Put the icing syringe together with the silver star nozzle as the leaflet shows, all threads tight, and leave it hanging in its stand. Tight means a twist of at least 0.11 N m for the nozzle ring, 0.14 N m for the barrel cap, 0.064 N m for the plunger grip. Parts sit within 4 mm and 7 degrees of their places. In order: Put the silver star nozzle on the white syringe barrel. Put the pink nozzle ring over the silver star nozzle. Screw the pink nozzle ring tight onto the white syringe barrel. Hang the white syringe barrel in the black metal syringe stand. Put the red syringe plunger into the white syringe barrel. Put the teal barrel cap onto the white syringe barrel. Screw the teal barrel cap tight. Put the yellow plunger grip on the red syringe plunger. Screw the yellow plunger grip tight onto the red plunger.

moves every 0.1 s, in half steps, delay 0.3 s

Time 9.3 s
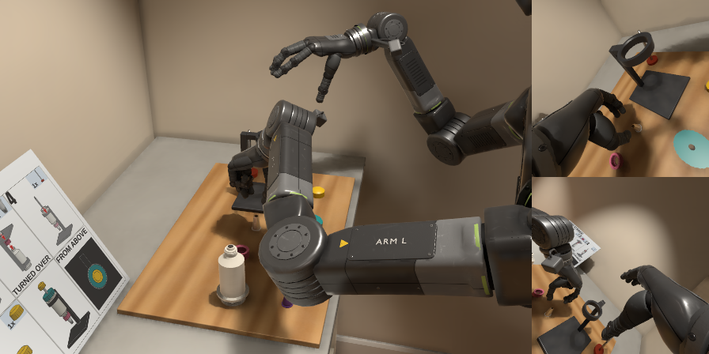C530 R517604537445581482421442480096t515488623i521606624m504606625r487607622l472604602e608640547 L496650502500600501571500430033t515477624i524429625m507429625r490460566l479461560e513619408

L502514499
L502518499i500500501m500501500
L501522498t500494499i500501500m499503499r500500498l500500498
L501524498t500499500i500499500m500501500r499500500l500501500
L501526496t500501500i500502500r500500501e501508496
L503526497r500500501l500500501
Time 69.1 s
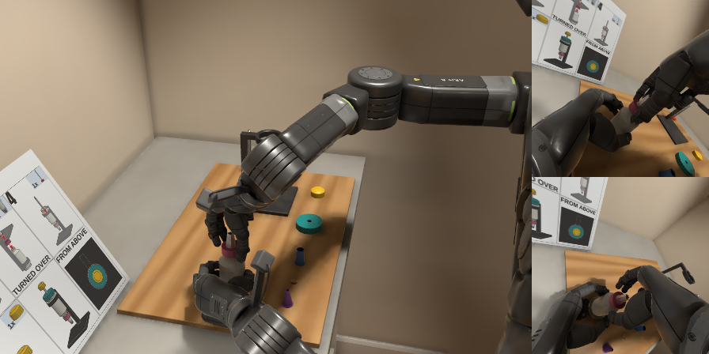C530 R485643450499600500443500582044t515517624i524576625m506576625r490540565l479539558e548592491 L486655447519533592598502480038t515480624i524427625m507427625r490457556l478458551e560666354

R502498501500484500500
R501498502500474500500
R502498501500466500500e505490533
R502498501500462500500 Lt503469491m499514496
R502498501498462499500
R501496502498462501500
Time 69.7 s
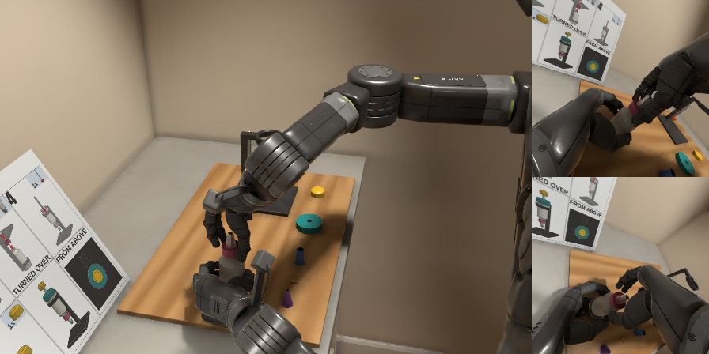C530 R484643449499600500432500573044t515517624i524576625m506576625r490540566l478539559e549592496 L486655447519533592598502480038t515480624i524427625m507427625r490457556l478458551e560667354

R504496501499462502500
R504498501500462500500
R502498501500462500500
R502498501498462499500e511498533
R502498499498462499500
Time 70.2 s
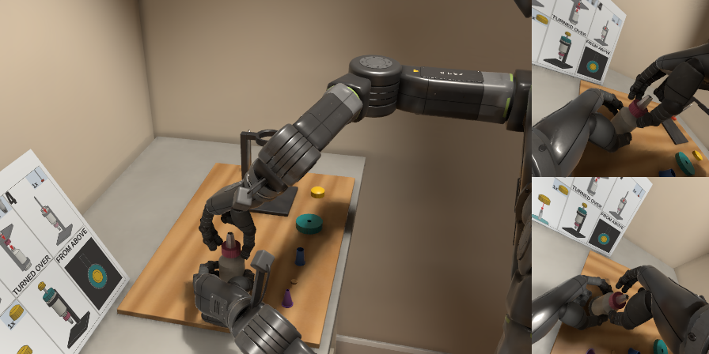C530 R484643449499600500411499546044t515517624i524576625m506576625r490540566l478539559e551591506 L486655447519533592598502480038t515480624i524427625m506427625r490457556l478458551e559667354

R502496501500462500500
R502498501500462500500
R501496502498462501500
R502498501498462501500
R502498501498462499500
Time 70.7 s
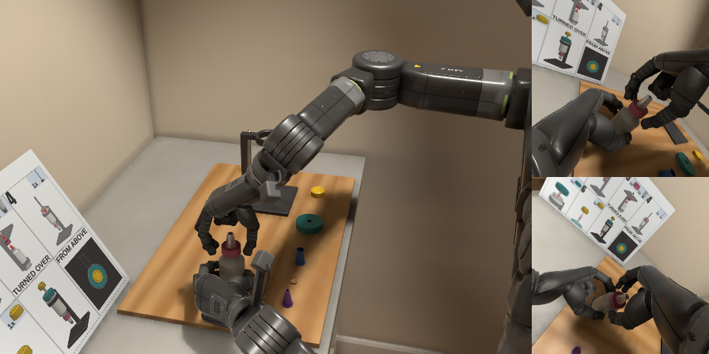C530 R484643449500600500401500513044t515517624i524576625m506576625r490540566l478539559e554592513 L486655447519533592598502480038t515480624i524427625m506427625r490457556l478458551e560666354

R502498501500462500500
R501496502500462500500e507500517
R502496501500462500500
R502496501498462499500
R502498501498462499500
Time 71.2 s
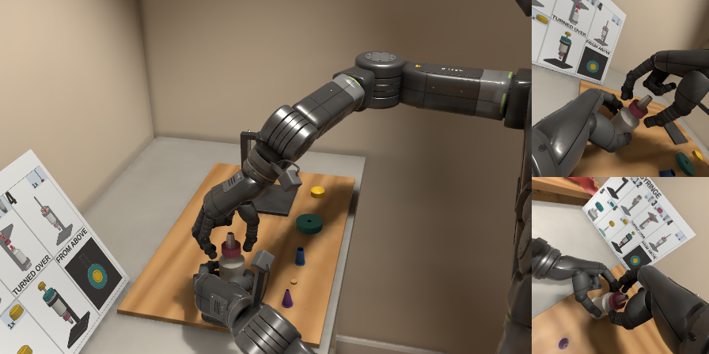C530 R484643448500600499402500478044t515517624i524576625m506576625r490540566l478539559e556594519 L486655447519533592598502480038t515480624i524427625m506427625r490457556l478458551e560667354

R502498501498462501500
R504498501499462502500
R504496501500462500500
R502498501500460500500
R502498501500460500500
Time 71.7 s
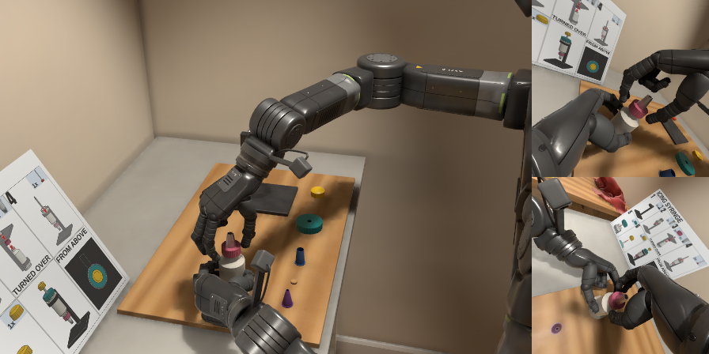C530 R484643448501600498415500447044t515517624i524576625m506576625r490540566l478539559e557596521 L486655447519533592598502480038t515480624i524427625m506427625r490457556l478458551e560667354

R504498501500462500500
R504498501498462499500e494508486
R504498501500462500500
R501496502500462500500
R504498501500460500500
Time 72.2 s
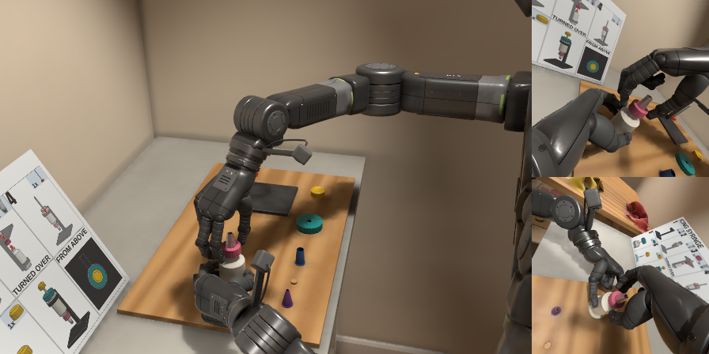C530 R485643448502600499439500421044t515517624i524576625m506576625r490540566l478539559e556600519 L486655447519533592598502480038t515480624i524427625m506427625r490457556l478458551e560666354

R502498501500462500500
R502498501500462500500
R502498501500470500500
R502498501500478500500
R502496501500488500500
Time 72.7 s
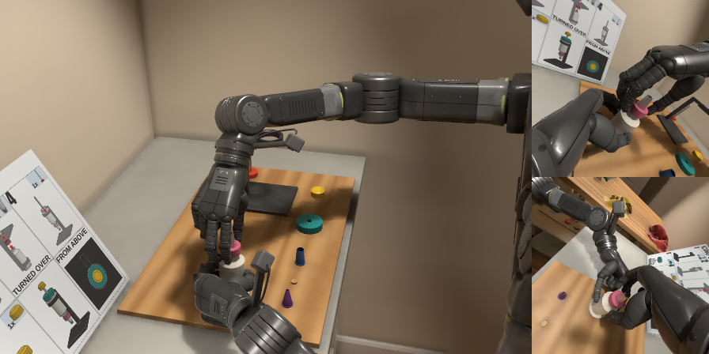C530 R485643448502600499469500405044t515517624i524576625m506576625r490540566l478539559e554602512 L486655447519533592598502480038t515480624i524427625m506427625r490457556l478458551e560666354

hold
hold
hold
Rt500505500i500495500m500496500
hold
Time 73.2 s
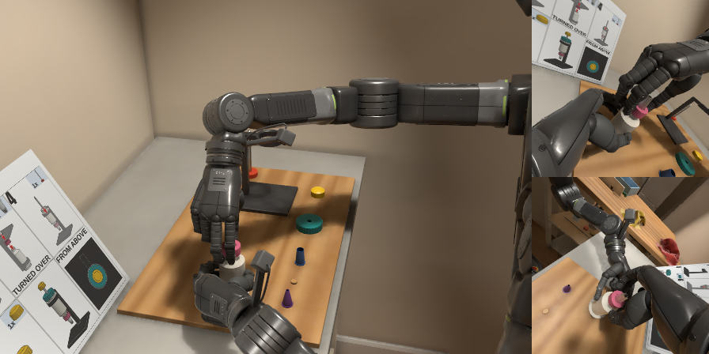C530 R485643448503600499483500402044t515517624i524576625m506576625r490540566l478539559e552602509 L486655447519533592598502480038t515480624i524427625m506427625r490457556l478458551e560666354

Rt500505500m500496500
Rt500504500i500496500m500496500
Rt500504500i500496500m500496500
Rt500504500i500496500m500496500
Rt500499500i500496500m501496500
Ri500501500m501496501
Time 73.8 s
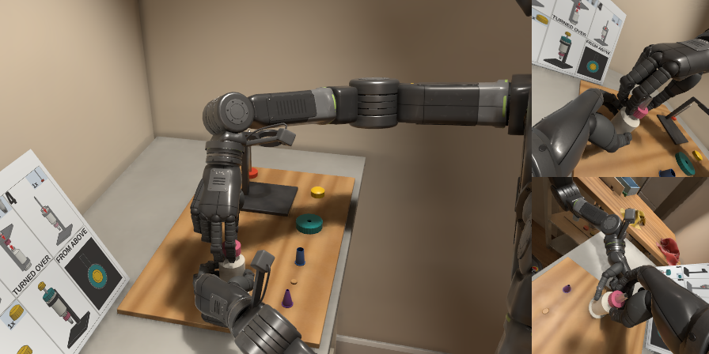C530 R485643448503600500482500402032t515523624i524570625m506570625r490540566l478539559e552602509 L486655447519533592598502480038t515480624i524427625m506427625r490457556l478458551e560666354

Ri500501500m500496501
Rt500503500i500499500m499500500
Rt500509498i499495499m500498498r500500499l501501499
Rt501511498i499494499m500497498r500500497l501501497
hold
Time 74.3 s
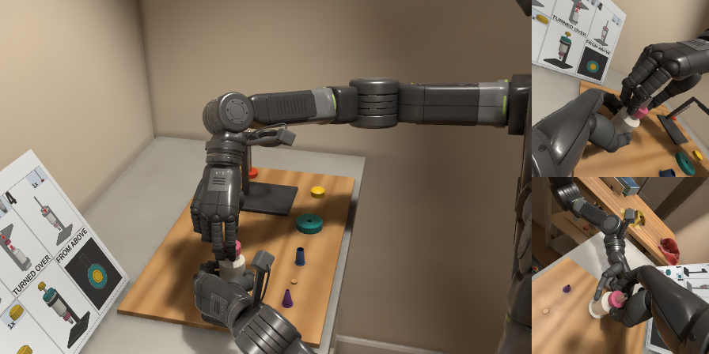C530 R485643448503600500482500402030t515522625i524569625m506566626r490540566l478539559e552602509 L486655447519533592598502480038t515480624i524427625m506427625r490457556l478458551e560666354

Rt501510498i499494499m500495499r500500497l501500497
Rt501512497i499493498m500495498r500500497l500500498
Rt501514497m500494498l500500498
Rt502515497i499492498m500493498r500500497l500500498
R504498501499504502500t502515496i499491498l500501498
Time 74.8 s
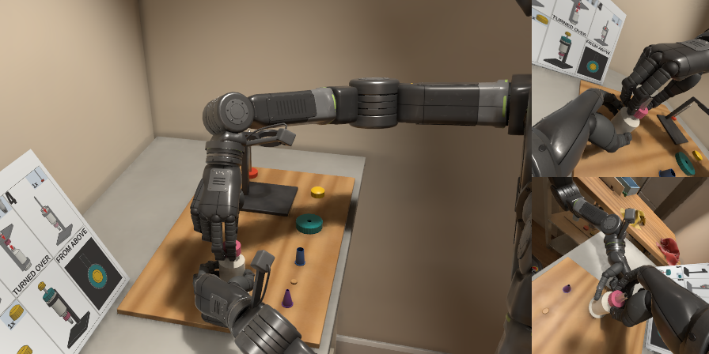C530 R485643448503600500482500402026t515525624i524567625m506565625r490540561l479540555e552602509 L486655447519533592598502480038t515480624i524427625m506427625r490457556l478458551e560666354

R504498501499512502500t502516496r500501497l500501498
R503498503500520500500l500501498
R501498502500530500500m499493497r500501498l500501498
R502498501500536500500t502517496e512494531
R504498501500538500500i499490497r499501499l500501499
R504498501500538500500t503518495r499501499
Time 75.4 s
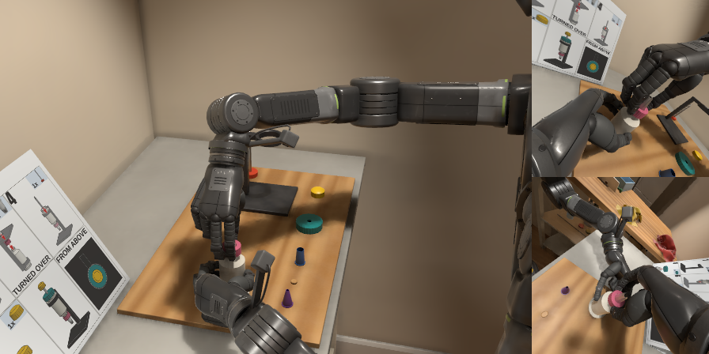C530 R485643448502600499472500404025t514526624i524567625m506565625r490541558l478541552e554602513 L486655447519533592598502479038t515480624i524427625m506427625r490457556l478458551e560666354

R504498499499538502500
R502498499499540502500r500501499e507484519
R502498501500538500500t503519495i498490497
R502498501500538500500t504520494i498489497m500492497
R502498501500538500500
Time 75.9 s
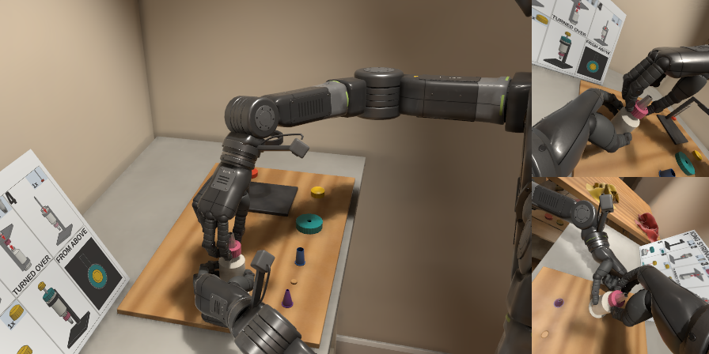C530 R485643448501600499442500419024t514526624i524566625m506564625r490542556l478542551e557599520 L486655447519533592598502479038t515480624i524427625m506427625r490457556l478458551e560666354

R502498501500540500500e503476505
R502498501500540500500
R502498501500538500500
R502500501500538500500
R502500501500538500500
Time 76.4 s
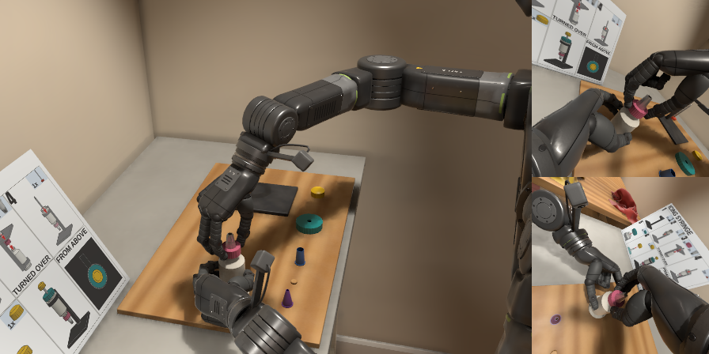C530 R484643448501600498417500444024t515526624i524567625m506564625r490543556l478542551e557594521 L485655447519533592598502480038t515480624i524427625m506427625r490457556l478458551e560666354

R502500501502538501500m500494498
R502500501502540501500
R502498501500540500500
R502500501500538500500e490488478
R502500501500538500500
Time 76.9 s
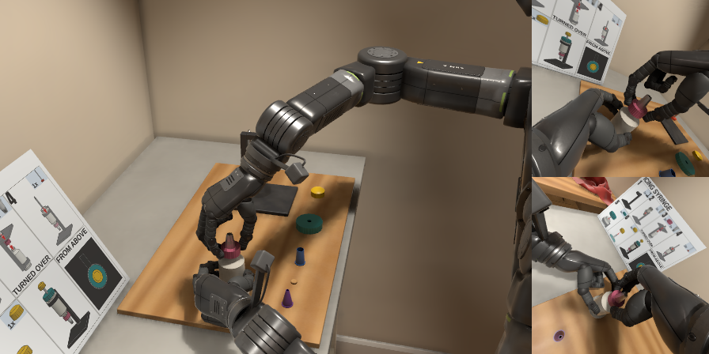C530 R484643449501600499403500475024t515526624i524566625m506564625r490543556l478542551e556591519 L485655447519533592598502480038t515480624i524427625m506427625r490457556l478458551e559666354

R504500501502538501500
R502500501502540501500
R502500501500540500500
R502500501500538500500
R502500501500538500500e489514467
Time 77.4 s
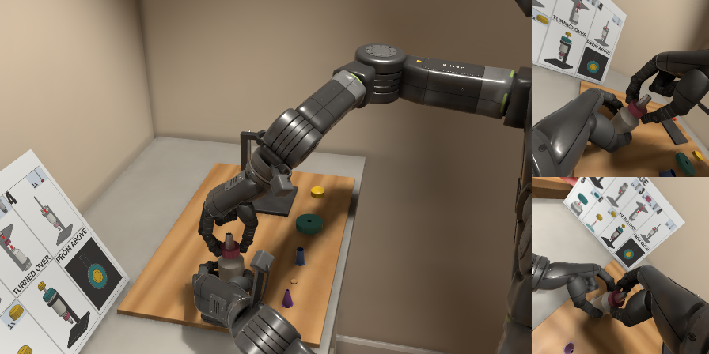C530 R484643449500600499400500509024t515526624i524566625m506564625r490543556l478542551e554589513 L485655447519533592598502480038t515480624i524427625m506427625r490457556l478458551e559667354

R502500501500538500500
R502500501501538498500
R501500502502540499500
R502500501502540501500
R502500501500538500500
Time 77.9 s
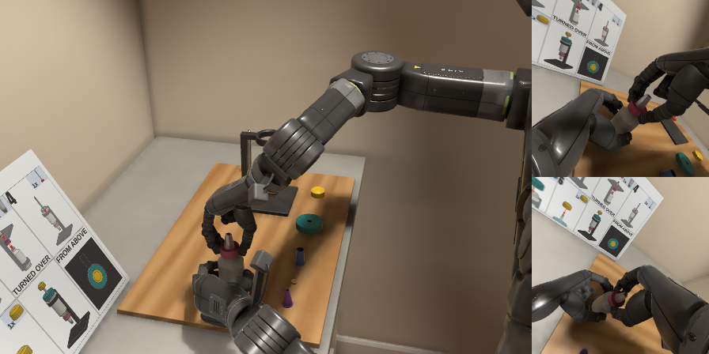C530 R484643449499600498409500542024t514526624i524566625m506564625r490543556l478542551e551591505 L485655447519533592598502480038t515480624i524427625m506427625r490457556l478458551e559666354

R503500503500538500500
R503500503501538498500
R502500501501534498500e495494461 Lt501470491i498518496
R502500501500528500500
R502500501500518500500
